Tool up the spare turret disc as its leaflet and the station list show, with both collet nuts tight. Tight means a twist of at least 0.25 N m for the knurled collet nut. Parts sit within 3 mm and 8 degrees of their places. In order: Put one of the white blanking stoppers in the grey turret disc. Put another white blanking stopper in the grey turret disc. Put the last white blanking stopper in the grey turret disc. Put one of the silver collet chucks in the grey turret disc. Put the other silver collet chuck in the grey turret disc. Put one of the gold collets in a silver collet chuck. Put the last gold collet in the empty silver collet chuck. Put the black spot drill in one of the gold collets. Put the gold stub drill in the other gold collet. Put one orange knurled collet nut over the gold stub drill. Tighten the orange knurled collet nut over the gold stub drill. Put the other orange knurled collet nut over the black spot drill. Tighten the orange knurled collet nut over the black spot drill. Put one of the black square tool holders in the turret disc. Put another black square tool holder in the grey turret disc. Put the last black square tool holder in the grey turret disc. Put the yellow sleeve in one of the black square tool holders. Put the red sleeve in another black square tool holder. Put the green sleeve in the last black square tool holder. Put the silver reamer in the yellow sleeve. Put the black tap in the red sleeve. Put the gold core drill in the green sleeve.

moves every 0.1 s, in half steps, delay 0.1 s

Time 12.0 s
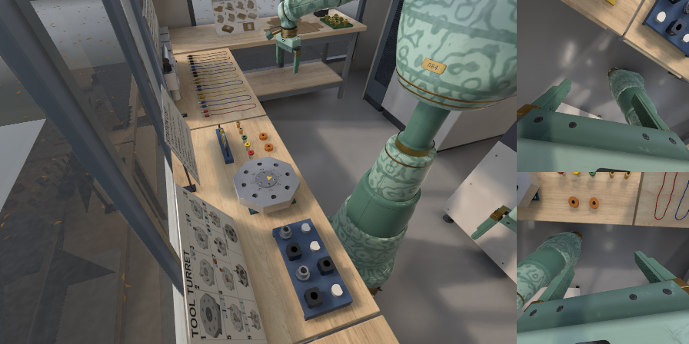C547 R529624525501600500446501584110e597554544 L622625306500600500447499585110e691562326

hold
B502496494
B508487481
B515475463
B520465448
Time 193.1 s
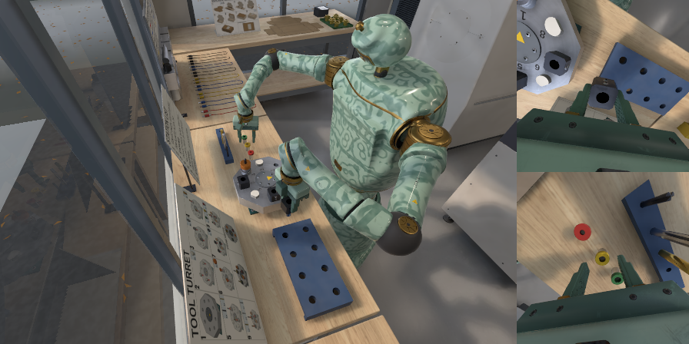C547 R483693482500600500400500506052e515623546 L521665373500600500551500414042e570622321

L489468614502474500500
L489468614500472500500
L490470617500472500500
L490470617502474500500e441466589
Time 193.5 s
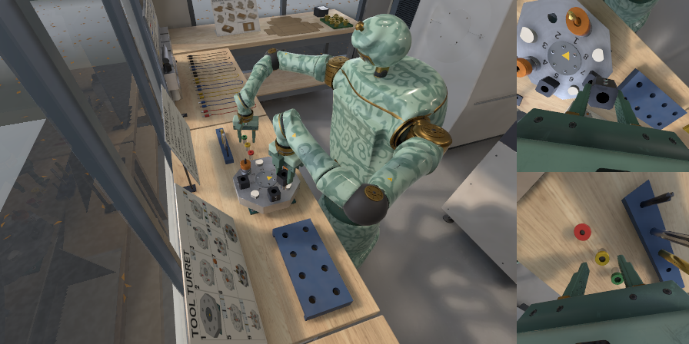C547 R483693482500600500400500506052e515623546 L519659397500600500567500426042e555613335

L489472614502474500500
L489484614502472500500
L489502612502474500500
L493536595502478500500
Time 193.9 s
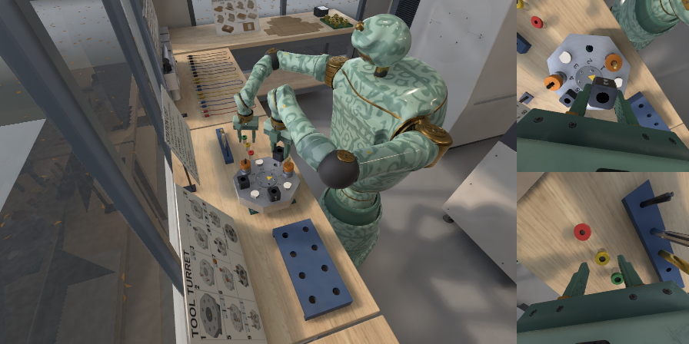C547 R483693482500600500400500506052e515623546 L516655421500600500581499441042e544606355

L494566570502484500500
L497572538502490500500
L498560516
L501534504
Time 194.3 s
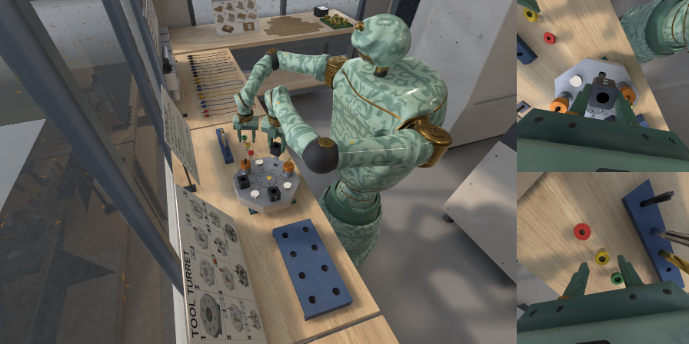C547 R483693482500600500400500506052e515623546 L515667437501600500588499452042e538611368

hold
hold
L500496498
hold
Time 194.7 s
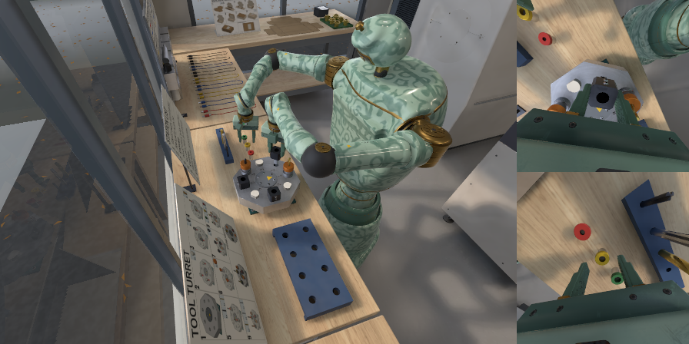C547 R483693482500600500400500506052e515623546 L515672438500600500588500452042e538615369

hold
L502502500500498500500
L502508498
L500512498
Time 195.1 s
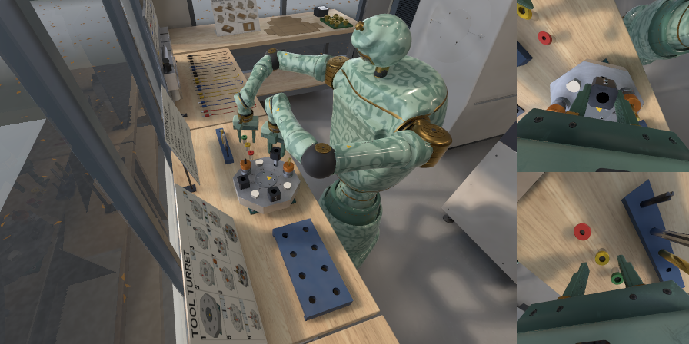C547 R483693482500600500400500506052e515623546 L515672437500600500588500453042e538615368

L500514498
L502518500
L502524500
L500526498500500502500
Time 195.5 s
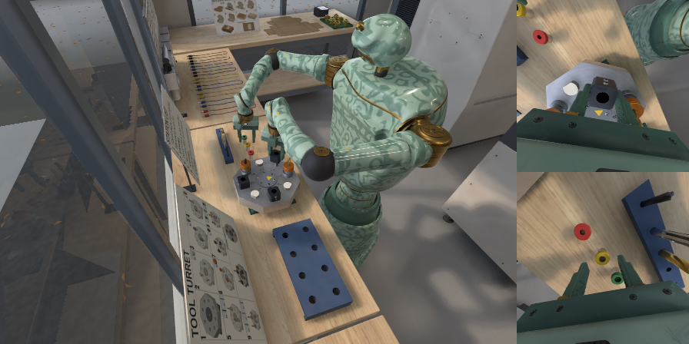C547 R483693482500600500400500506052e515623546 L515677437501600501588500453042e538618368

L500524498
L500524498
L500524498
L500516498
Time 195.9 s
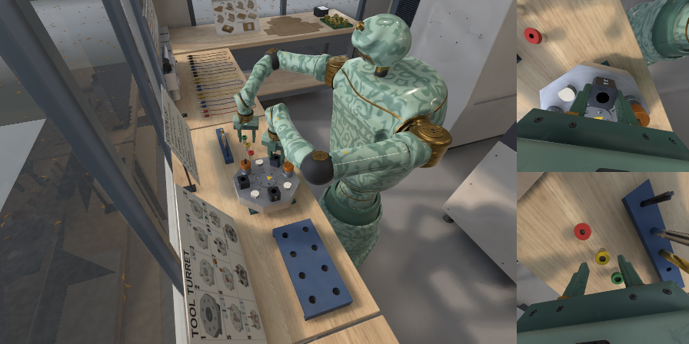C547 R483693483500600500400500506052e515623546 L515682437500600501588500453042e538622368

L500506498
hold
hold
R500488500500512500495
R502480500500524500500
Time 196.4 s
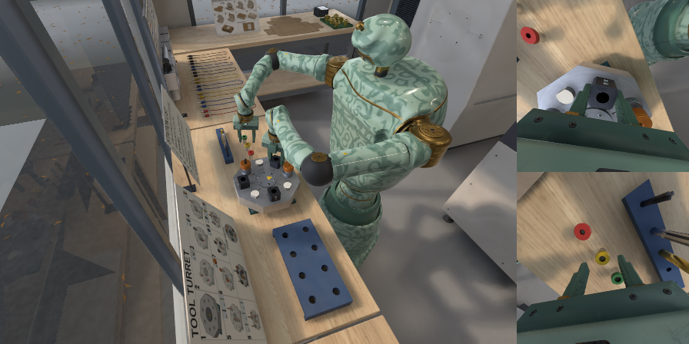C547 R483693482500600500400500506052e515623546 L515684437500600500588500453042e538623368

R502494500500526500500
R500512500500518500500
R500514498500510500500
hold
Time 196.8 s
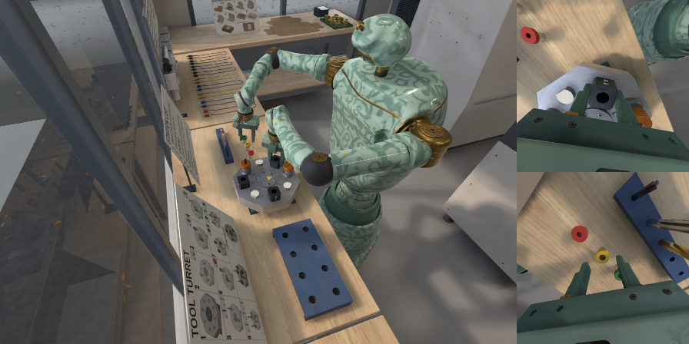C547 R483692483500600500402500522047e515622546 L515684437500600500588500453042e538623368

hold
hold
R500512498
R500524498
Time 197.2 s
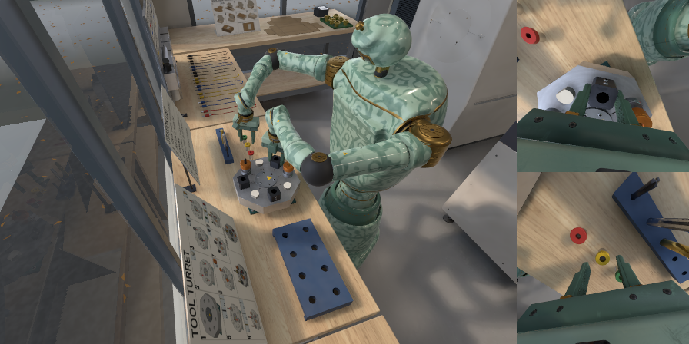C547 R483693482500600500403500523047e515622546 L515684437500600500588500453042e538623368

R500528498
R500524498
R502514500
R500504500
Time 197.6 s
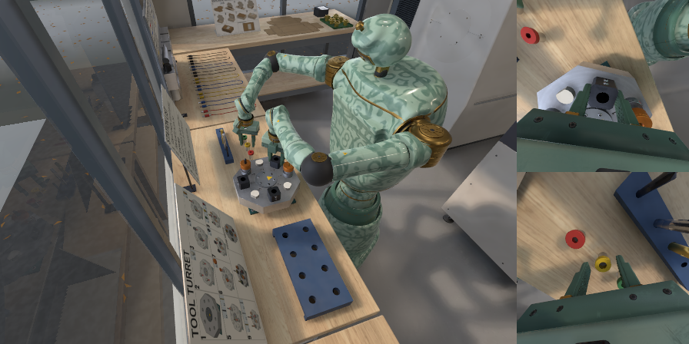C547 R483699482500600500403500523047e514625545 L515684437500600500588500453042e538623368

hold
hold
R502498500500500500460 L500504498500500500510
R502498500500500500460
R500498500500500500469
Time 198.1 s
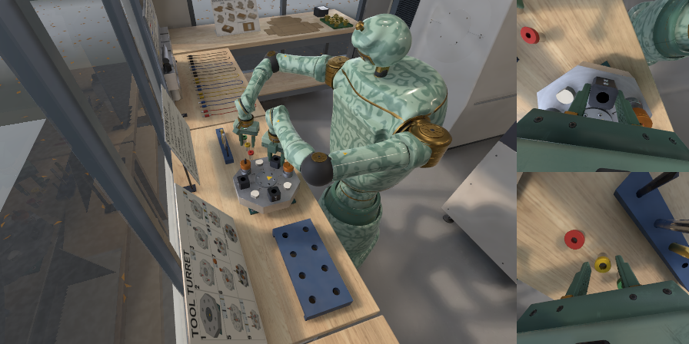C547 R483699482500600500403500523031e514625545 L515684437500600500588500453053e538623368

hold
R500494498 L502494500
R500472498 L500472500
R501444496 L500444498
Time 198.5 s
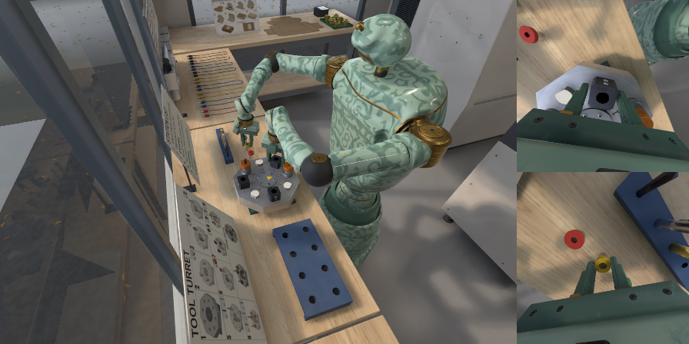C547 R483699482500600500403500523027e514625545 L515684437500600500588500453052e538623368

R503412488 L503414495
R503394478500498500500 L505394485e507430485
R501392457500496500500 L510392465e515430469
R500400436500496498500 L515404442
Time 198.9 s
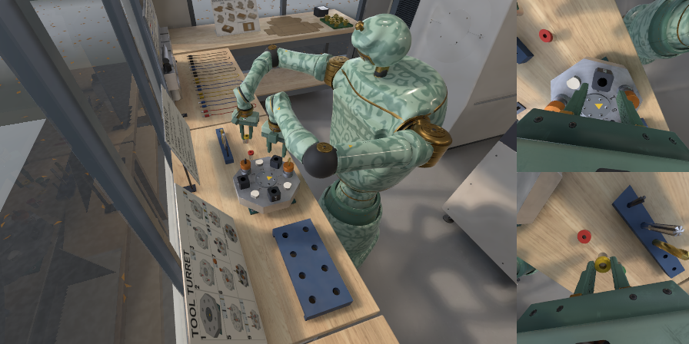C547 R483682480499600500403500523027e514618545 L515667436500600500588501453052e539612367

R501418414500494498500e467446429 L519434414
R501438398500492500500 L524466395
R501456387500492500500 L528496385
R500468383500492500500 L528514383
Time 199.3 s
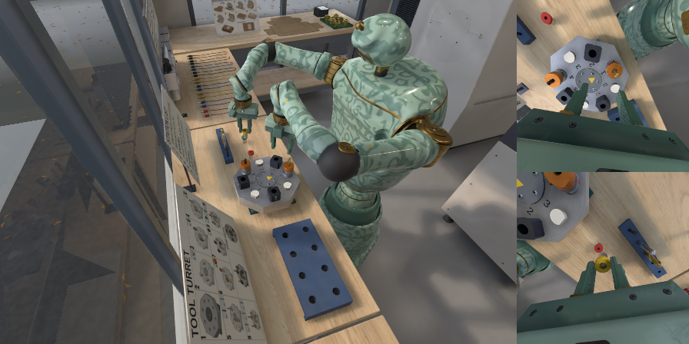C547 R483665463500600500402500518027e507607531 L519653419499600501588501453052e546602351

R498472383500492502500 L529522381
R500474381500492502500 L529524381
R501476379498492502500 L531524382
R500486381498490502500 L530524384e585536425
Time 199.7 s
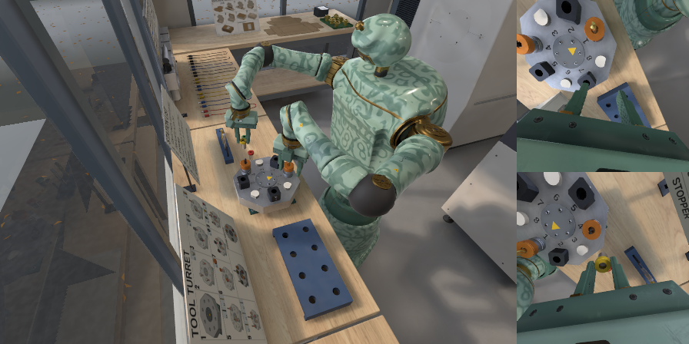C547 R482659438501600501401500513027e503602507 L524657394500600501588501453052e560607331

R500512391498492502500 L528524383e589536434
R499540405500494502500 L529524381e593532443
R500556438498496502500 L528524383
R500558473 L528528394
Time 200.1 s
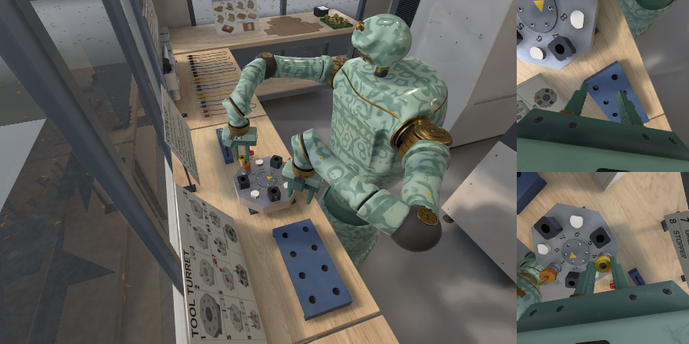C547 R482661414501600501400500507027e504605483 L530661370500600501588501453052e579614316

R499538496 L522532419
R498514502500500500500 L514532446
R500500502 L506520473
L502508490
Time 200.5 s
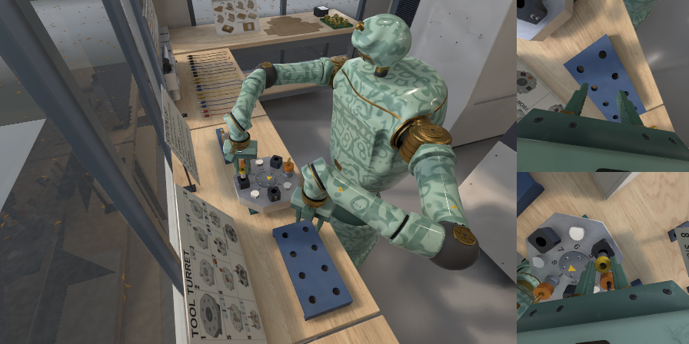C547 R482669411500600500400500506027e504610480 L535668352500600501588500453052e594620310

hold
hold
L502498500498500502500
hold
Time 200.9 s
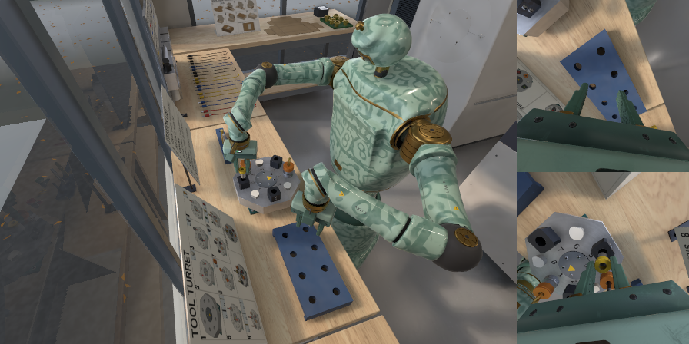C547 R482669411500600500400500506027e504610480 L535669350500600501588500453052e595620310

R500502500
R498510498
R498516498500500502500
R500518498
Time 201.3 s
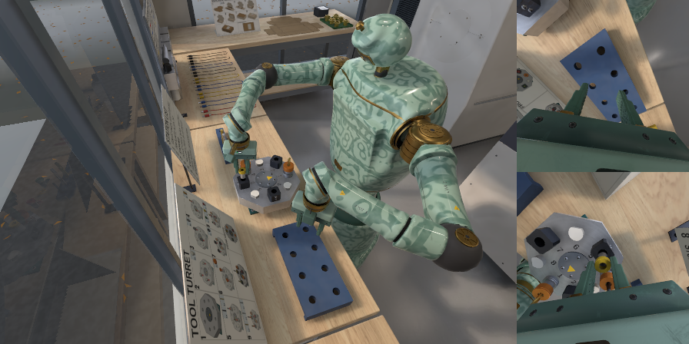C547 R482670410500600500400500506027e504611479 L535669350500600500588500453052e595620310

R502512500
hold
hold
hold
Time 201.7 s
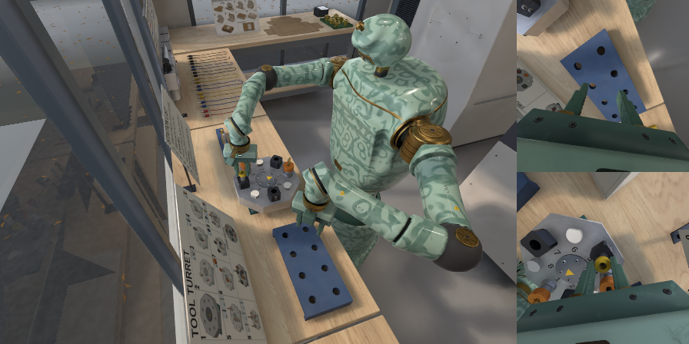C547 R482673410500600500400500506027e504613479 L535669350500600500588500453052e595620310

R500512500
R500524500
R502530500
R502528502
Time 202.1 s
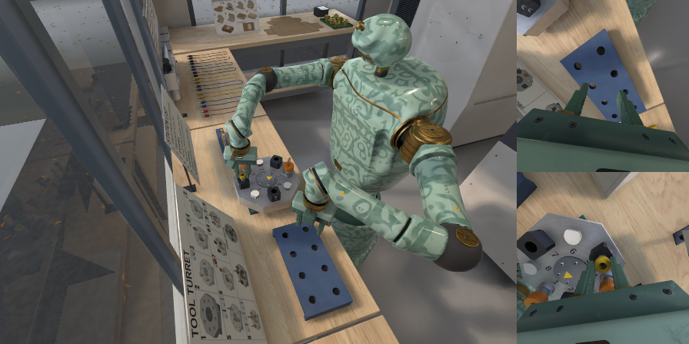C547 R482676410500600500400500506027e504614479 L535669350500600500588500453052e595620310

R502516502
hold
R502502500
hold
R502502500500500500520
